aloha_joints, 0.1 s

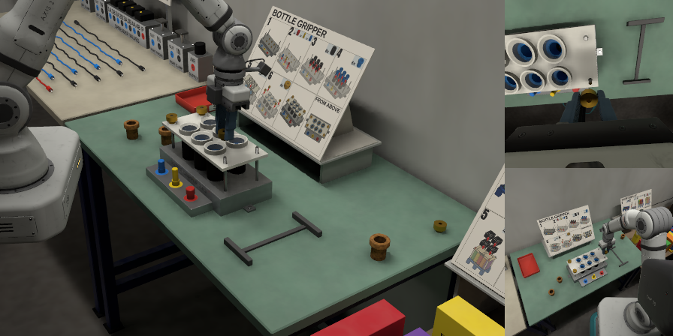R joints -19 29 112 -1 44 -9, 499 151 1026, -9 -4 -99, 49 -87 -1, 28. Torso joints 613. Base. Camera 451 -1243 1731, 7 86 -50, 100 -8 1
[-0.338, 0.509, 1.963, -0.017, 0.770, -0.157, 0.26, 0.613, 0.000, 0.000, 0.000]

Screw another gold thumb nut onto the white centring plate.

[-0.331, 0.510, 1.975, -0.021, 0.756, -0.169, 0.00, 0.613, 0.000, 0.000, 0.000]
